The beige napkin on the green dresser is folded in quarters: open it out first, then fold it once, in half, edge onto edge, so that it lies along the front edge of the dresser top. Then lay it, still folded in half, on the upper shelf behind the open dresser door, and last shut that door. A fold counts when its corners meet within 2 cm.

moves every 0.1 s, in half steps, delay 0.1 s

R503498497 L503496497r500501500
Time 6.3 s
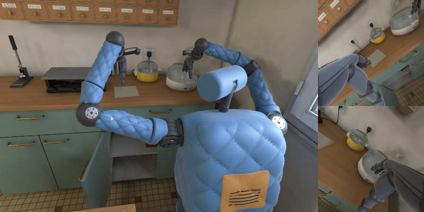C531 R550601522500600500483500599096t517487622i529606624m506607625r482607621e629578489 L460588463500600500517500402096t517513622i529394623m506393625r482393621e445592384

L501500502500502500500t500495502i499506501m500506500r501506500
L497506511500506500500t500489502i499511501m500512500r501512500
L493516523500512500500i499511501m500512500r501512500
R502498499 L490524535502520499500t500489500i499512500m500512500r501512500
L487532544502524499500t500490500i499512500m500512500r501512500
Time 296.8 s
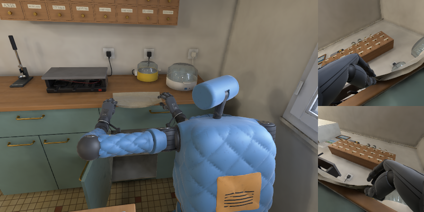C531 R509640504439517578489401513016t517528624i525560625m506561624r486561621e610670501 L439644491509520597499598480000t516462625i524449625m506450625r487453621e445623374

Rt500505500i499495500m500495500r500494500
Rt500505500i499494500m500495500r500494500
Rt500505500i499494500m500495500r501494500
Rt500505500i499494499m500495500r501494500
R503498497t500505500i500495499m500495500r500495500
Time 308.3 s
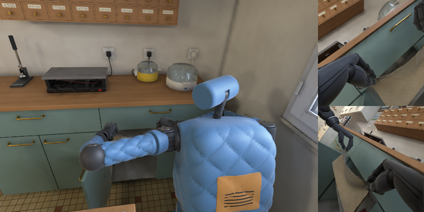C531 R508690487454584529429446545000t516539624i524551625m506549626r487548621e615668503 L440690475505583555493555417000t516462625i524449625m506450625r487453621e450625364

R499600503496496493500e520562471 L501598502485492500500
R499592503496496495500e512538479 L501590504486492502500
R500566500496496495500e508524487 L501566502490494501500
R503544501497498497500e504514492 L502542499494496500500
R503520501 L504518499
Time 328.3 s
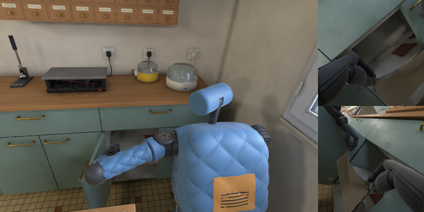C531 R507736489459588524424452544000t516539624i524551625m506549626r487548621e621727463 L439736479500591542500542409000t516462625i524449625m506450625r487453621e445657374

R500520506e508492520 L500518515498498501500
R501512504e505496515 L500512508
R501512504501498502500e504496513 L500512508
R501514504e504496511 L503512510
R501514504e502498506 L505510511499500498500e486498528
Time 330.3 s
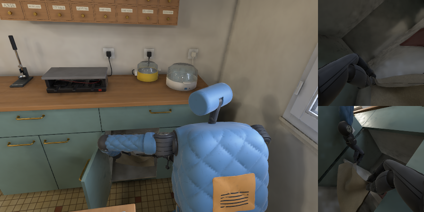C531 R500764506445575537438434542000t516539624i524551625m506549626r487548621e616727458 L437766526494587549511549414000t516462625i524449625m506450625r487453621e439673435

R483504520e474482529 L506504567507490502500
R485502517e472482525 L511502568507492502500
R486500515e473482521 L517500568504494501500
R485500513e472480519 L521500567504494501500
R485502511e472480519 L525500566504494501500
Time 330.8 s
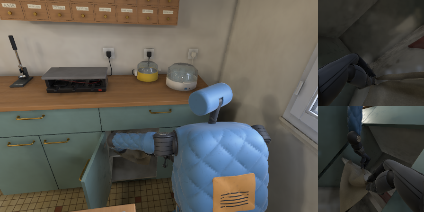C531 R495766511445575537438433542000t516539624i524551625m506549626r487548621e609723464 L440767545490584553517554417000t516462625i524449625m506450625r487453621e446680449

R486500509e474480519 L528498562503494501500
R487500506e476480518 L536498560503494501500
R487496504e475480514 L541496556
R487496504e476482512 L548498552501496502500
R488496502e476482512 L549494550501494502500
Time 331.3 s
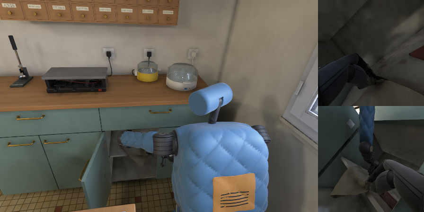C531 R491768514445575537438433542000t516539624i524551625m506549626r487548621e603718469 L448769562487583554520556419000t516462625i524449625m506450625r487453621e457686462

R492496500e478482509 L556496545
R494496500e481484506 L558494538
R493494498e483486505 L562496531500498500500
R495496497e485488507 L559496528500496500500
R497496499e489490505 L548496520
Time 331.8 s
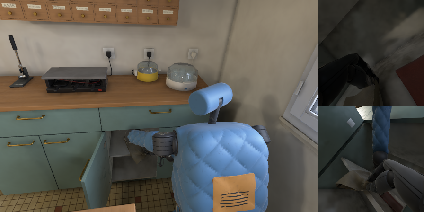C531 R488768514445575537438434542000t516539624i524551625m506549626r487548621e598714471 L464769573486583554523556420000t516462625i524449625m506450625r487453621e468689471

R499494498e491492505 L531494513
L517494507
hold
hold
hold
hold
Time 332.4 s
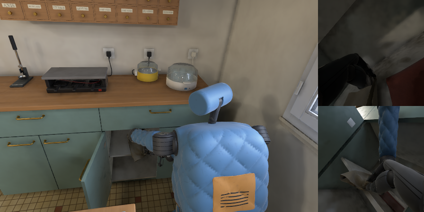C531 R488768514445575537438434542000t516539624i524551625m506549626r487548621e597713471 L470769576485583554523556420000t516462625i524449625m506450625r487453621e473690474

hold
hold
R503494495
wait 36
R505494496t503518494i499489496m500495497r500501500
Rt502506497i500500499m500505499r499508501
R507496496t501490499i501515500m500517499r499516501
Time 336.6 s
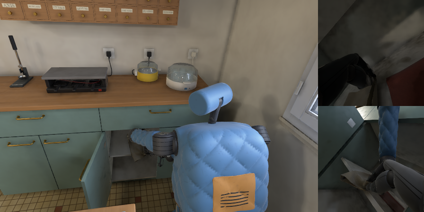C531 R488768514445575537438433542000t516539624i524551625m506549626r487548621e597713471 L470769576485583554523556420000t516462625i524449625m506450625r487453621e473690474

R509496495t501482499i502521500m500522499r498519500
R509494495t501480500i502521500r498520500
R507494496t500487500i501513499m500511500r499511499
R508492493t500495500r499506499
R512488490 L502496499
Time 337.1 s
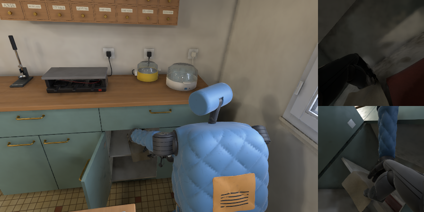C531 R489768513445575537438434542034t517521624i526572625m506571625r485572622e600715471 L470769576485583554523556420000t516462624i524449625m506450625r487453621e473690474

R522478483e537516510 L503494503501498502500
R532470475t500501500e554518519 L505494509
R538464467e560518517 L504494511498496501500e523516505
R539460465e559516513 L504496511e524518503
R546456465499500498500e559512513 L504494511498498501500e529516506
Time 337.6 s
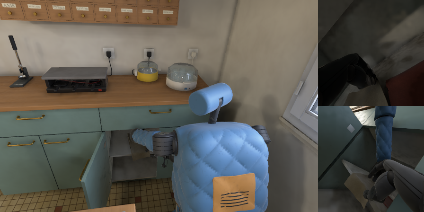C531 R495762508445575537438434542036t517520624i526573625m506573625r485573621e611719474 L470769578484583553524555420000t516462624i524449625m506450625r487453621e475692475

R554456466497500497500e564512509 L504494511498496501500e532514507
R570454468493500492500 L504494511e534514508
R582454468492502488500 L504496511500496500500e537516511
R590452467491500484500 L502492514500496500500e542514512
R590454467489500485500 L504494511498496501500e543514512
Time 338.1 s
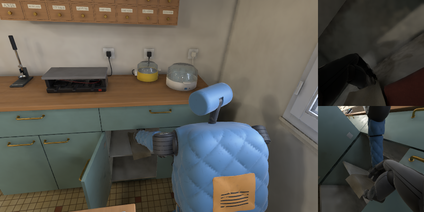C531 R512751498450579534435439546036t517521624i526573625m506573625r485573621e631721479 L470769582482584551527554420000t516462624i524449625m506450625r487453621e482694476

R574462475491502486500 L502494508e540512508
R551474482495502489500 L503494503499498498500e533512506
R527484492496500495500
L503492495
L500492494501500502500
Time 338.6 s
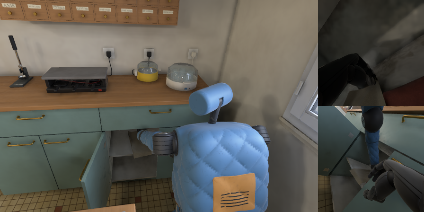C531 R530743492459587528429450550036t517521624i526573625m506573625r485573621e644718484 L470769585482585550529553420000t516462624i524449625m506450625r487453621e488697478

L501492496
hold
hold
hold
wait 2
R498500501
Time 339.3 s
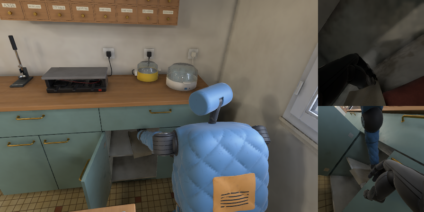C531 R530743492459587528429450550036t517521624i526573625m506573625r485573621e644718484 L470769585481585550529553420000t516462624i524449625m506450625r487453621e489697478

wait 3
Lr500499500
Lt502488495i500505498m500500498r499494501
Lt502503498i501489501m500489499r499487501
L503492495t501513499i502483500m500486500r499484500
Lt501516500i502481500m500482501r498483499
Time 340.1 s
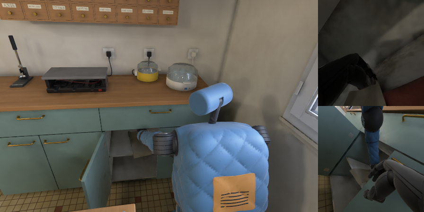C531 R529743492459587528429450550036t517521624i526573625m506573625r485573621e643718484 L470769585481585550529553421000t516462624i524448625m506447624r487448622e489697478

Li501487499
Lt500506500i501495499m500494500r499493500
Li500499500
Lt500504500
Lt500504501
hold
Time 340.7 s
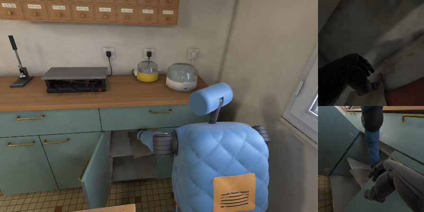C531 R529743492459587528429450550036t517521624i526573625m506573625r485573621e643718484 L470769585481585550529553421028t517475623i526430625m506430625r485430621e488697478

L502492493t500504501
L502490493t500505501
L503490495
L503488497
hold
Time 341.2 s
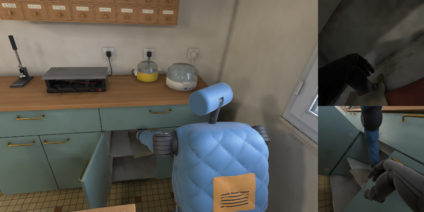C531 R529744492459587528429450550036t517521624i526573625m506573625r485573621e643718484 L470768585481585550529553420031t517477624i526430625m506430625r485430621e487696478

L501488496
L501484496t500499500
L501482496t500498500
L500476494
L498470492
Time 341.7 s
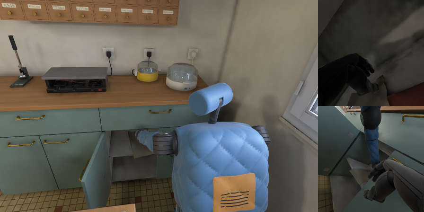C531 R529743492459587528429450550036t517521624i526573625m506573625r485573621e643718484 L471766585481585550529553420031t517478624i526430625m506430625r485430621e484695477

L497466490
L496468487497502499500
L478466471497504499500
L503494497500500500500
R501498497
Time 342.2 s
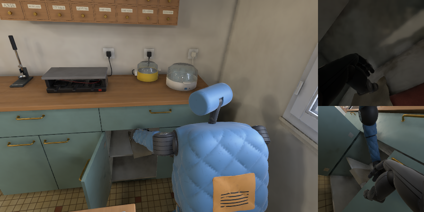C531 R529743492459587528429450550036t517521624i526573625m506573625r485573621e643718484 L471763583482585549528552420031t517477624i526430625m506430625r485430621e476691475

hold
hold
R502498499 L501496497
L501496496
L498496486504502501500
L491498471507504502500
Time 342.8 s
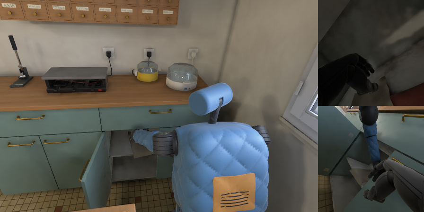C531 R529744492459587528429450550036t517521624i526573625m506573625r485573621e643718484 L471763583482585550528553420031t517477624i526430625m506430625r485430621e476691475

L482500455507508502500
L473500448507508502500
L468500445500508500500
L467500448492506496500
L463500449488506495500
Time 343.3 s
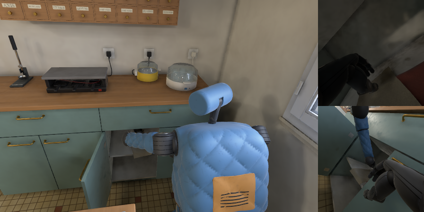C531 R529744492459587528429450550036t517521624i526573625m506573625r485573621e643718484 L464764570484583553523555420031t517477624i526430625m506430625r485430621e464691465

L466500452487506498500
L471498461489504497500
L481498472493502498500
L491496484
hold
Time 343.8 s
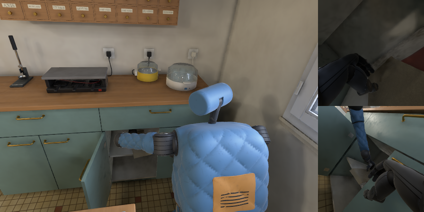C531 R529744492459587528429450550036t517521624i526573625m506573625r485573621e643718484 L457765560488588546521547415031t517477624i526430625m506430625r485430621e454686457

hold
L500496500
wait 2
L502496499
L502498499
L502500499
L501502497
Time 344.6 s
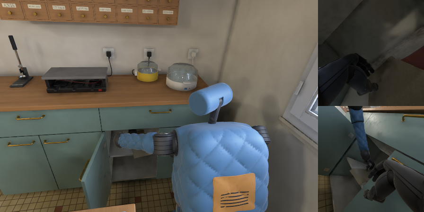C531 R529744492459587528429450550036t517521624i526573625m506573625r485573621e643718484 L457766560488588546521547414031t517477624i526430625m506430625r485430621e454686457

L501502497
L502502499
L502502499
L501502497
L501502497
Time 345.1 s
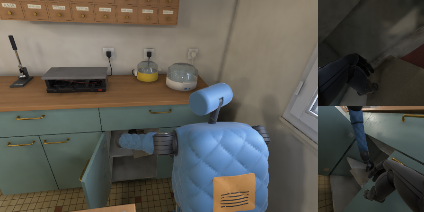C531 R529744492459587528429450550036t517521624i526573625m506573625r485573621e643718484 L457767560488588546521547414031t517477624i526430625m506430625r485430621e455688457

L502502499
L502502499
L501502497
L501504497
L502496499
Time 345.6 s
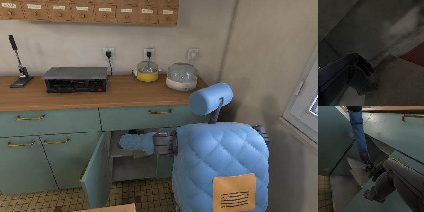C531 R529744492459587528429450550036t517521624i526573625m506573625r485573621e643718484 L457769560489588546521547415029t517475624i526430625m506430625r485430621e456689457

L502494499t500502500
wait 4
Lt500502500
L501496497
L499498498
L498500501
L495500504t499501500
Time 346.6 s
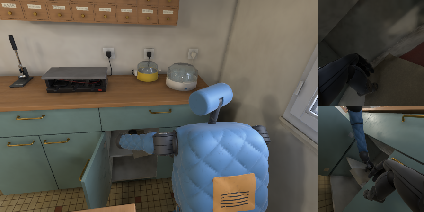C531 R529744492459587528429450550036t517521624i526573625m506573625r485573621e643718484 L457769560488588546521547415030t517476623i526430625m506430625r485430621e456689457

L490500509t499502500
L485498513
L483498514
L483498512t499503501
L483498512500500500500
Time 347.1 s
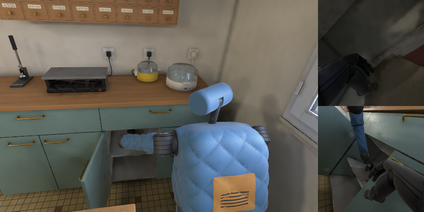C531 R529744492459587528429450550036t517521624i526573625m506573625r485573621e643718484 L453769563489588546521547414029t517476623i526430625m506430625r485430621e457690459

L483498512
L483500512t499503501
L485500511
L485498511t499504501
L484500509
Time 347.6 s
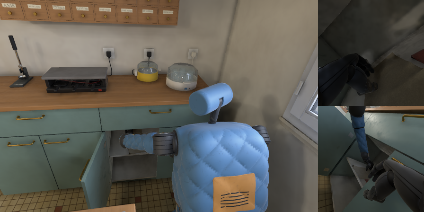C531 R529744492459587528429450550036t517521624i526573625m506573625r485573621e643718484 L448769567489588546521547414029t517475624i526430625m506430625r485430621e461692462

L488500508
L495498504
Lt499505501
hold
Lt499505500
L503500495
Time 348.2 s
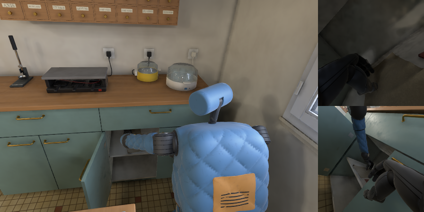C531 R529744492459587528429450550036t517521624i526573625m506573625r485573621e643718484 L445769569489588546521547414029t517475624i526430625m506430625r485430621e464694464

Lt499505500
hold
L505498494t499506501
L505494494
L505488494503500501500
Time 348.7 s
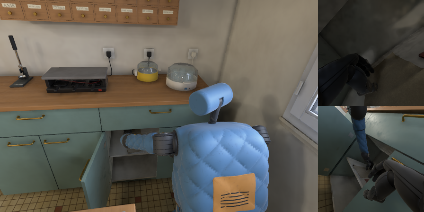C531 R529744492459587528429450550036t517521624i526573625m506573625r485573621e643718484 L445769569489588546521547414029t517476623i526430625m506430625r485430621e465694464

L506480492
L511472488505500503500
L524470476507500502500t500499500
L540474460505498503500t501496500
L552478444504496501500
